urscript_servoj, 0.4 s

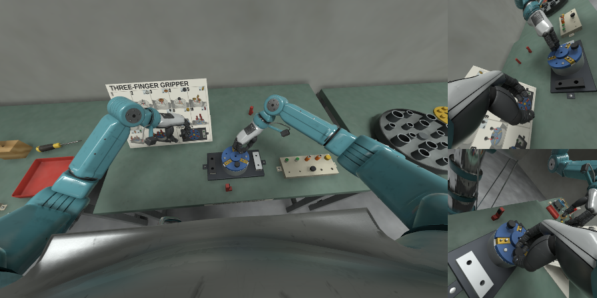R joints 48 30 -58 78 87 -75 -73, 430 -120 103, 1 -1 -100, -28 96 -1, 14, tips 14 33 124, 24 62 125, 6 61 124. L joints 31 29 -31 104 50 -75 -12, 466 139 171, 0 0 -100, -64 76 0, 30, tips 15 -24 124, 24 -70 125, 6 -69 125. Torso joints 458. Base. Camera 96 -5 650, 53 -4 -85, -8 -100 0
servoj([0.8378, 0.5153, -1.0160, 1.3628, 1.5150, -1.3119, -1.2818]) # right
rq_move(218) # right
set_thumb([0.014, 0.033, 0.124]) # right
set_index([0.024, 0.062, 0.125]) # right
set_middle([0.006, 0.061, 0.124]) # right
servoj([0.5388, 0.5093, -0.5467, 1.8169, 0.8639, -1.3130, -0.2154]) # left
rq_move(175) # left
set_thumb([0.015, -0.024, 0.124]) # left
set_index([0.024, -0.070, 0.125]) # left
set_middle([0.006, -0.069, 0.125]) # left
set_torso([0.458])
set_base([0.000, 0.000, 0.0000])

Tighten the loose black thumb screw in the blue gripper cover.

servoj([0.5521, 0.6328, -0.8683, 1.8005, 0.8750, -1.0256, -0.1549]) # right
rq_move(255) # right
set_thumb([0.017, 0.045, 0.121]) # right
set_index([0.022, 0.056, 0.123]) # right
set_middle([0.006, 0.058, 0.123]) # right
servoj([0.5375, 0.5105, -0.5465, 1.8175, 0.8638, -1.3120, -0.2160]) # left
set_middle([0.006, -0.070, 0.125]) # left
set_base([0.000, 0.000, 0.0001])
